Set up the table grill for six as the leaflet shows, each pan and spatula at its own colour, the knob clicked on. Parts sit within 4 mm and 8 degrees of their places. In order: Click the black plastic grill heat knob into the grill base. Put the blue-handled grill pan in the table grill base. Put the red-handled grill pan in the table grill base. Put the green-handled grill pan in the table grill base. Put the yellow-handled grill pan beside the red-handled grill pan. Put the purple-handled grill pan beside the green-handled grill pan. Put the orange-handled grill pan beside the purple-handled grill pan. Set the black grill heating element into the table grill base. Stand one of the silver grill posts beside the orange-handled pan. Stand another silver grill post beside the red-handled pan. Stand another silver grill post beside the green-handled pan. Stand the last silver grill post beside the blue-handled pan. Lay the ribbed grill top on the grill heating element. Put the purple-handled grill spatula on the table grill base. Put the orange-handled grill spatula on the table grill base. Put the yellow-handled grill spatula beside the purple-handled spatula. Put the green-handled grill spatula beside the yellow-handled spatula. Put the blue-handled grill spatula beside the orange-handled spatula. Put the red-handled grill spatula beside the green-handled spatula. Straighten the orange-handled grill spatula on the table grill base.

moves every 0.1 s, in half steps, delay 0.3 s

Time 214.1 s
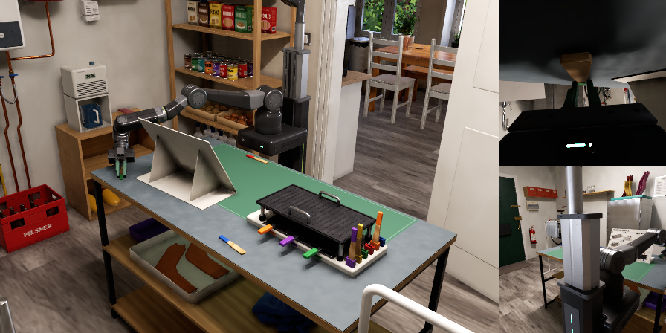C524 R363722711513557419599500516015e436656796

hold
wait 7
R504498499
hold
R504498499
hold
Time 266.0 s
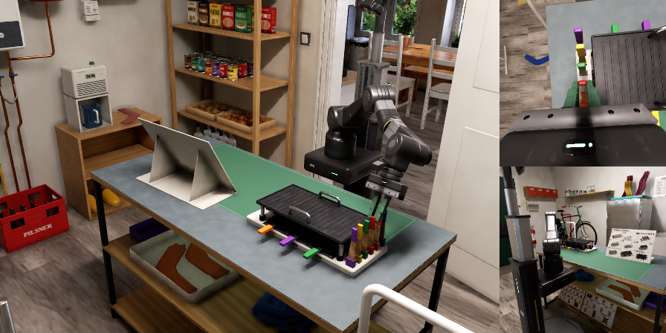C524 R593687561466588467431500573015e618623671

hold
R501498502500500500514
R501498502500500500513
hold
hold
R499494504
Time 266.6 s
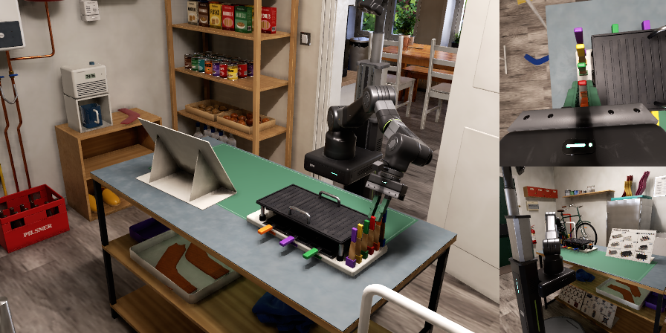C524 R593687561466588468431500573015e618623671

R502480509
R505460512
R509442515
R512430518500500500532
R523420524
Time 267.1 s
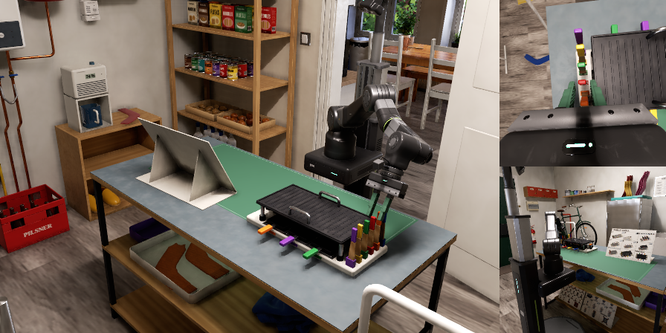C524 R594685561466588467431500573028e619622672

R529416530
R531438531
R527464525
R514484516
hold
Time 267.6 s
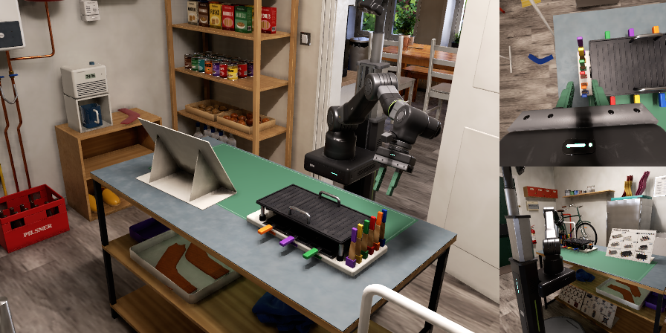C524 R599665567466588467431500572044e621613677

R501498504
hold
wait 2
R494518499503500497474
R489540493506500493500
R486560490511500490500
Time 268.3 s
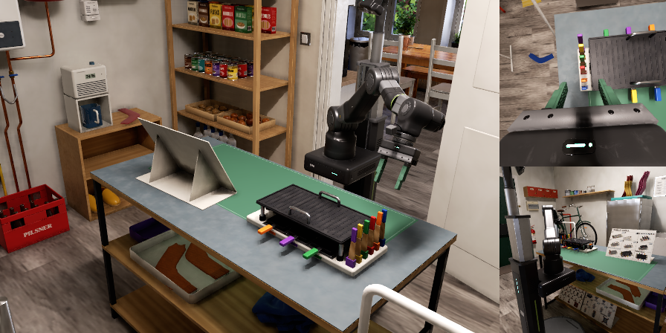C524 R602663569466588468431500573060e622609680

R486568490512500486500
R489558493509500490500
R496538499506500493500
R499516504
hold
